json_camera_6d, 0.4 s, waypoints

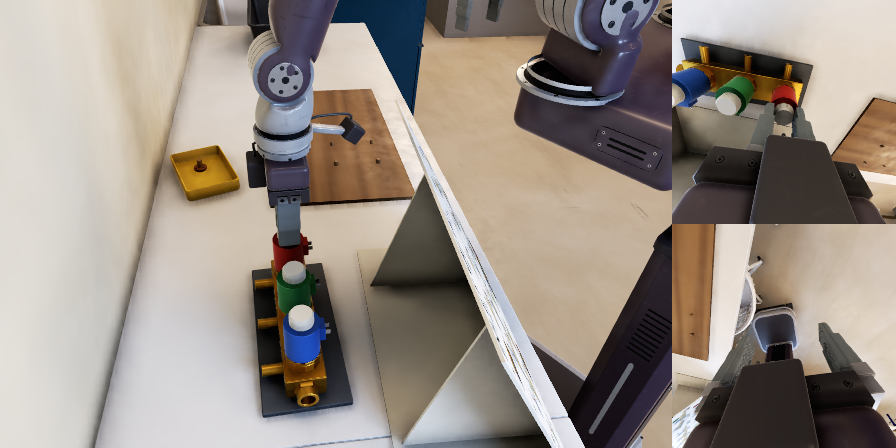R 304 -438 1123, -2 78 63, 77 -39 51, 94. L -65 5 706, -2 78 63, -18 -62 76, 28. Base. Camera 571, 2 -78 -63
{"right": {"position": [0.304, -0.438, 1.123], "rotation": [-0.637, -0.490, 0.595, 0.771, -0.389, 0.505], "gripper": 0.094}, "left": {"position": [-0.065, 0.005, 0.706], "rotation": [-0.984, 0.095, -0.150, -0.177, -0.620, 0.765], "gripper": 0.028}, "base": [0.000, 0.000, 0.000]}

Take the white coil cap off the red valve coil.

{"right": {"position": [0.305, -0.438, 1.123], "rotation": [-0.637, -0.491, 0.594, 0.771, -0.387, 0.506], "gripper": 0.094}, "left": {"position": [-0.086, -0.017, 0.691], "rotation": [-0.984, 0.095, -0.150, -0.176, -0.620, 0.765], "gripper": 0.018}, "base": [0.000, 0.000, 0.000]}
